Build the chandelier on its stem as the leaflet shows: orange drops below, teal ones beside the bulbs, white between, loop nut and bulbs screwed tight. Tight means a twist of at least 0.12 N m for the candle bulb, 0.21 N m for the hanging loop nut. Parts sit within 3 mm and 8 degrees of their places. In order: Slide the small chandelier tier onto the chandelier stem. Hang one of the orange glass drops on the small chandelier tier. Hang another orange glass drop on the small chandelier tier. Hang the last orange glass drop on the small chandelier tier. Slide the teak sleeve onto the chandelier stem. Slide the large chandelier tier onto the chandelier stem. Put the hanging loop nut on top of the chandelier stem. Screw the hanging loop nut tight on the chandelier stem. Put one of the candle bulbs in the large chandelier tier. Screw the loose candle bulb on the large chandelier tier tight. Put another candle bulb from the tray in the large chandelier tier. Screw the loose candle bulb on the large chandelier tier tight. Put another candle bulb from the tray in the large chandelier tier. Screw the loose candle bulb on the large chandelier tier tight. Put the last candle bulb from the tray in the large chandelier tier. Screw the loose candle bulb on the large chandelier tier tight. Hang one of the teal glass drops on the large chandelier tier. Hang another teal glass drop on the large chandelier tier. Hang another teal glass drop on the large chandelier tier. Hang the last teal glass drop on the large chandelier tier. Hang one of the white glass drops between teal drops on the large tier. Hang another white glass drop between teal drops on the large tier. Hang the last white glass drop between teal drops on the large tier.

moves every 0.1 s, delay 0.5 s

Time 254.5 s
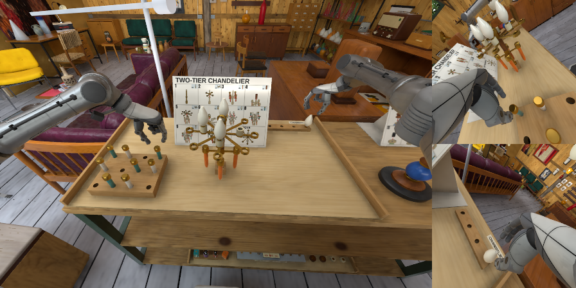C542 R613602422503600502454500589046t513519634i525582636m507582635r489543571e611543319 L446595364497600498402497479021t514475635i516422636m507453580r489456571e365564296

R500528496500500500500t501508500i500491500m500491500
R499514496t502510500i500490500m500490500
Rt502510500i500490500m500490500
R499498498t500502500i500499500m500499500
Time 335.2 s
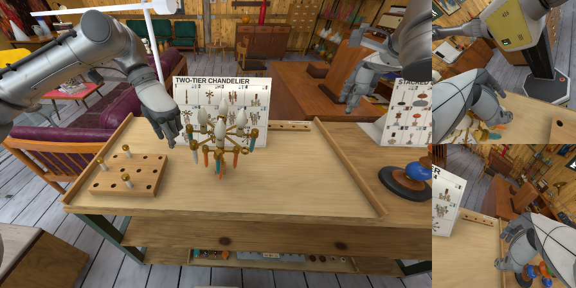C542 R586555356503600498546500589046t513519634i525582635m507582635r489544571e641503265 L461571335497600501425497567021t514475634i517423636m507452577r489456570e373545308

L467530495500495501500
L478531496500495501500
L490526497500497501500
L497516498500498501500
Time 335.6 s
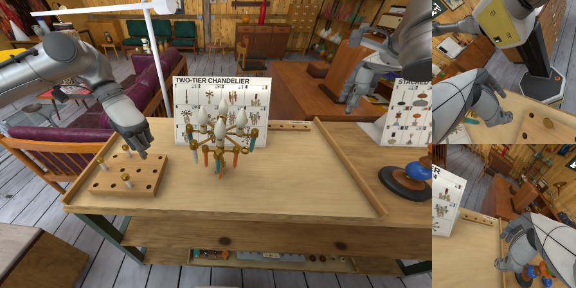C542 R586555356503600498546500589046t513519634i525582635m507582635r489544571e641503265 L440579332497600500421498561021t514475634i517423636m507452580r489457571e360544290

L500507499
hold
hold
L500498499
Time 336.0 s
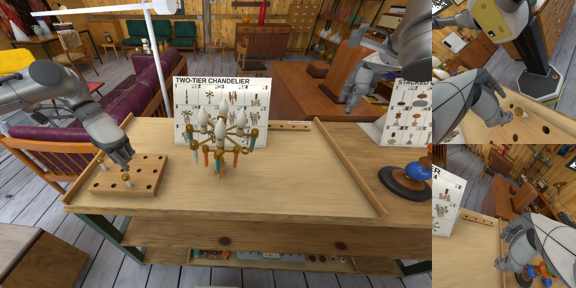C542 R586555356503600498546500589046t513519634i525582635m507582635r489544571e641503266 L428592331497600500417498555021t514475634i517423636m507453580r489457571e355546281

hold
hold
hold
hold
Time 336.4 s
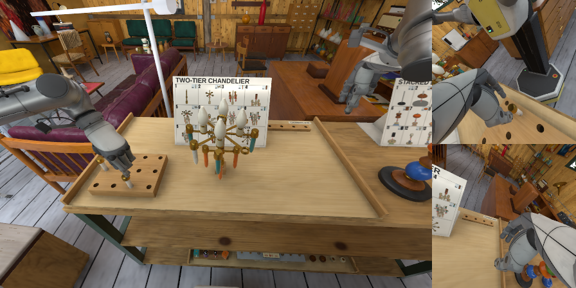C542 R586555356503600498546500589046t513519634i525582635m507582635r489544571e641503265 L428595331497600500416497554021t514475634i517423636m507453580r489457571e355547281

hold
L501499499
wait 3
L501509499
L501519499t500498500i499502500
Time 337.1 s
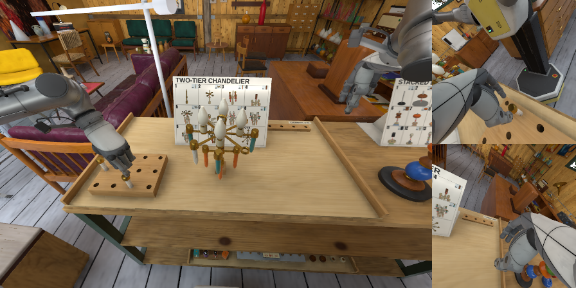C542 R586555356503600498546500589046t513519634i525582635m507582635r489544571e641503266 L428595331497600500416497554021t514475634i517423636m507453580r489457571e355547281

L501520499t501495500i500506500
L501515499t501492500i500509500
L501508499t502490500i501511500
Lt501490500i500506500
Lt500500499
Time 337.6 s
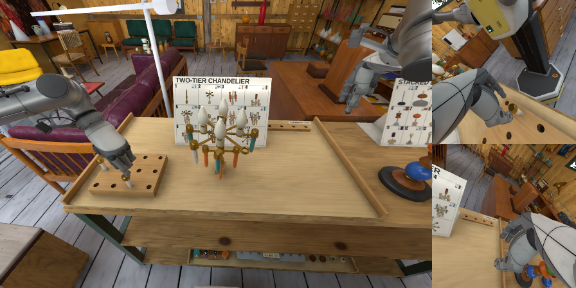C542 R586555356503600498546500589046t513519634i525582635m507582635r489544571e641503266 L428598331497600500416497554020t514475634i517423636m507453580r489457571e355549281

L500500499t500496498i501508497m500500499r500500499
Lt501490496i502513495m500500497r500500497
Lt501485496i502514495m500500496
L500496499t501485496r500500497
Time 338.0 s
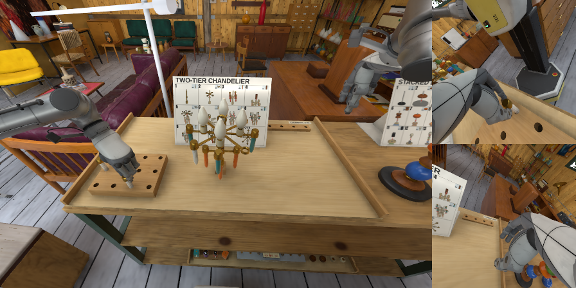C542 R586555356503600498546500589046t513519634i525582635m507582635r489544571e641503265 L428603331497600500416497554008t516467635i517432636m507453580r489457571e355551282

Re499500502 L500482498t501487497i502510497m500500497r500500497e500489501
L500466499t501492498i501506499m500500497r500500497
L507456503500497500500t500493498i500505499m500500497r500500497
L515454509500494500500t500493498i500506498m500500497r500499497
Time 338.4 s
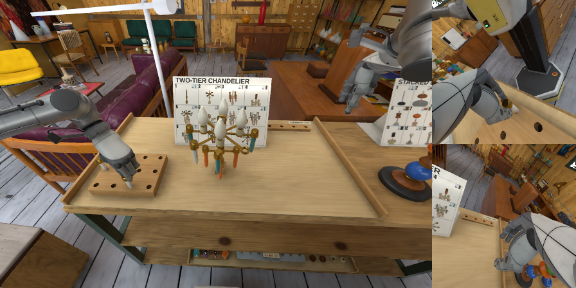C542 R586555356503600498546500589046t513519634i525582635m507582635r489544571e641503266 L428604331497600500416497554008t515468634i517434635m507453579r489457570e355551282

L526460518500493500500t500492498i501509497m500500497r500499497
L534467525500492500500t501490498i502510497m500500497
L538471527500492500500t501489497i502511497m500500497r500499498
L538472527500492500500t501487496i502512496m500499497
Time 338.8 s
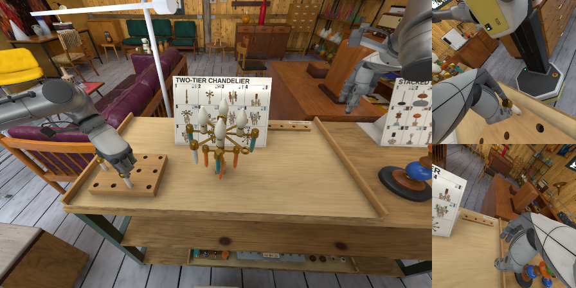C542 R586555356503600498546500589046t513519634i525582635m507582635r489544571e641503265 L429594331497600500416497554008t516468634i517433636m507453574r489457566e355545282

L538471527501492499500t501486496i502513496r500499499e528494537
L537470526501492499500t501486496m500499499r500499499e529490534
L538470526501492500500t501486496r500499499
L540470527501492500500t501486496
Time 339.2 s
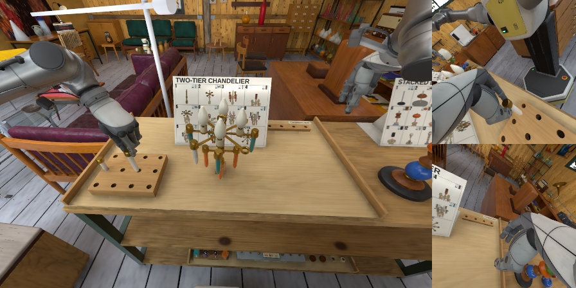C542 R586555356503600498546500589046t513519634i525582635m507582635r489544571e641503266 L440578340496600500410497544008t516468634i517434635m507453571r489456562e363544295

L540470527501492499500t501487496
L539471527501492499500t501487496
L538471527501492500500t501487496
L537473526501492500500t501487496
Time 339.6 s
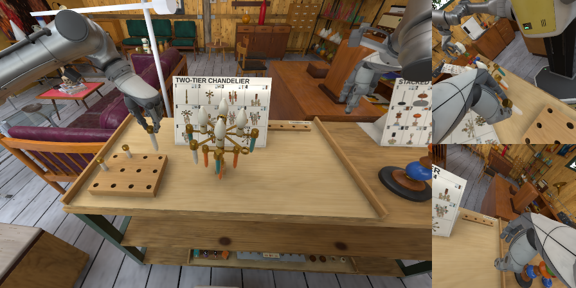C542 R586555356503600498546500589046t513519634i525582635m507582635r489544571e641503265 L457565352496600499406497533008t516467634i517434635m507452568r489454561e375540310

L535483525502491499500t501487496e533487517
L531496523502490499500t501487496
L519510515501491500500t501487496
L507518507501494500500t501487496
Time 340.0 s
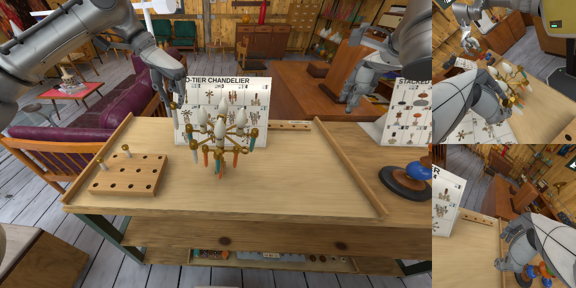C542 R586555356503600498546500589046t513519634i525582635m507582635r489544571e641503265 L474552364496600498403497522008t516467634i517434635m507452568r489454560e391534322

L500514502t501487496
L498504500501499499500t501489497i501511496
Lt500493499i500507498
Lt500495499i500506498
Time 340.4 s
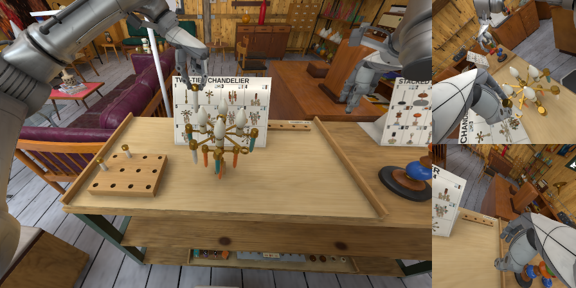C542 R585555356503600498546500589046t513519634i525582635m507582635r489544571e641503265 L488547374496600498400497509008t516467634i517434635m507452568r489454560e402531328

L499500499m500500501r500500501
Lm500500502
Lr500500502
L499499498
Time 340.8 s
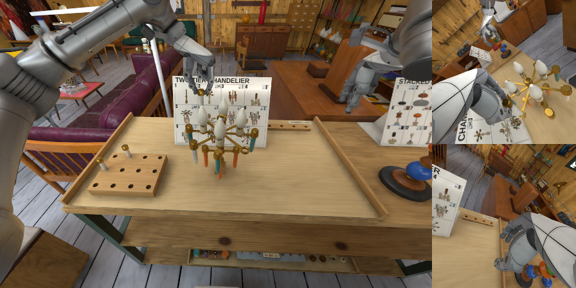C542 R586555356503600498546500589046t513519634i525582635m507582635r489544571e641503265 L489552376497600498400497505008t516467634i517434635m507452568r489454560e402533328

hold
hold
hold
hold
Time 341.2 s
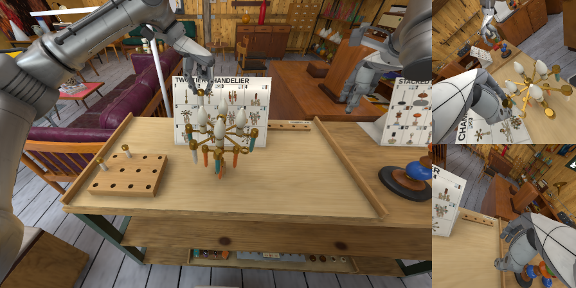C542 R585555356503600498546500589046t513519634i525582635m507582635r489544571e641503265 L489552376497600498400497505009t516468634i517433635m507452569r489454561e401533328

hold
L498499499
hold
hold
hold
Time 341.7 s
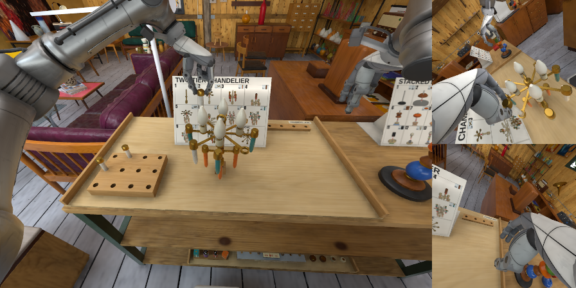C542 R585555356503600498546500589046t513519634i525582635m507582635r489544571e641503265 L489552376497600498400497505009t516468634i517433635m507452570r489454562e401533328

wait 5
L500512499
L501526500
L501536501
L500538501e495519499
L499533501
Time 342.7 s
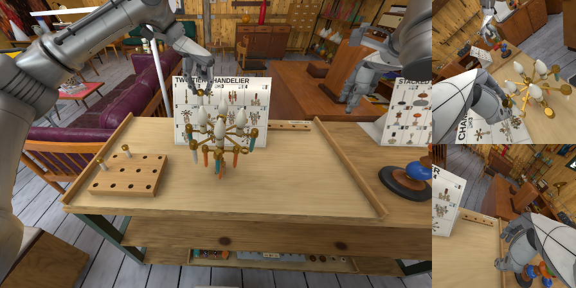C542 R585555356503600498546500589046t513519634i525582635m507582635r489544571e641503265 L489552376497600498400497505009t516468634i517433635m507452570r489454562e401533328

L498524500t501492498
L499514499t501493498i501505499
Lt500493499
Lt500494499i501506499
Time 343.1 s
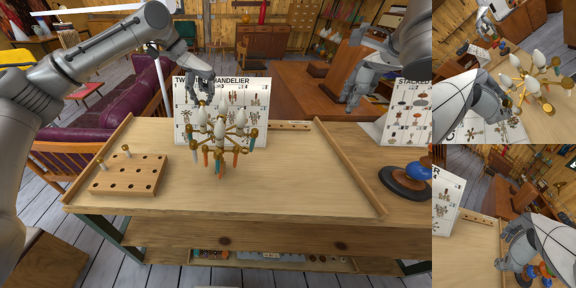C542 R585555356503600498546500589046t513519634i525582635m507582635r489544571e641503265 L490564376497600498400497505009t516468634i517433635m507452570r489454562e400539328

Lt500494498
hold
hold
L499500498t500497500i500503499
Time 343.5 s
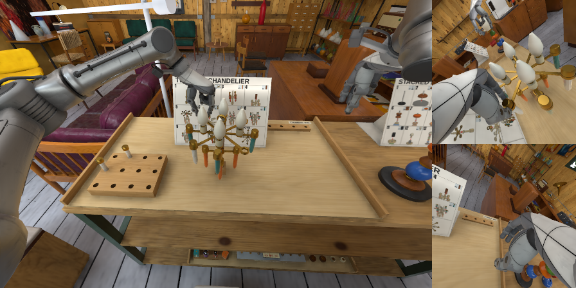C542 R586555356503600498546500589046t513519634i525582635m507582635r489544571e641503265 L489574377497600498400497505009t516467634i517433635m507452570r489454562e399544328

Lt500500501i500501500
Lt500501500i500499500
hold
Lt500501500i500499500
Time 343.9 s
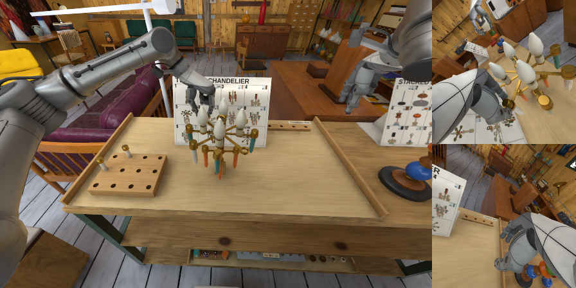C542 R585555356503600498546500589046t513519634i525582635m507582635r489544571e641503265 L489574377497600498400497505009t516467634i517433636m507452570r489454562e398545328

L499497499t500501500i500499500
L499483499t500504500i500495500
L496468498t499507500i500492500m500500502r500502504
L484465495t499505500m500503505r500502506
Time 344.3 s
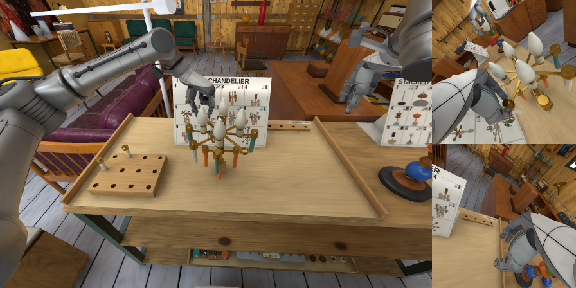C542 R585555356503600498546500589046t513519634i525582635m507582635r489544571e641503265 L489574377497600498400497505011t515469634i517432636m507452570r489454562e398545328

L469473493m499501508r500502506
L457494492r500501504
L451514492m500499505r500500503e466506478
L449525492i499500499r500500502
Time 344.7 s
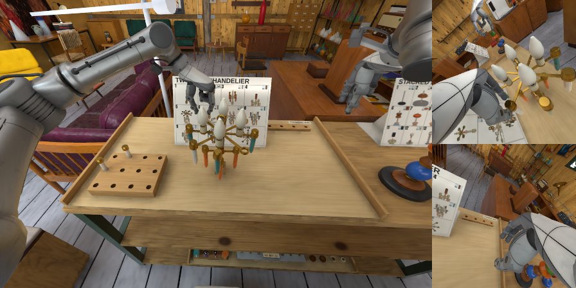C542 R585555356503600498546500589046t513519634i525582635m507582635r489544571e641503265 L489567376497600498400497505017t515473634i517427636m507452570r489455563e399541327

L449525492
L450525492
L451525491
L451525492
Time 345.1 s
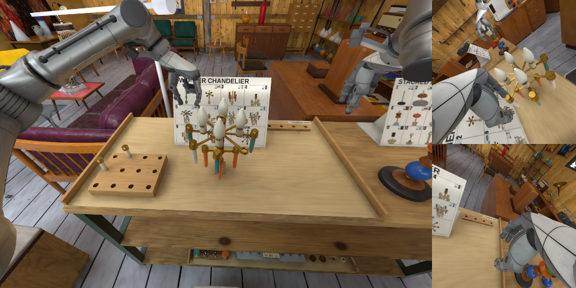C542 R585555356503600498546500589046t513519634i525582635m507582635r489544571e641503265 L473564374497600499400497505021t514475634i517423636m507453578r489457570e387540320

L451525492e478506476
L451525492e480504476
L451525492e482505476
L453524492e485506479
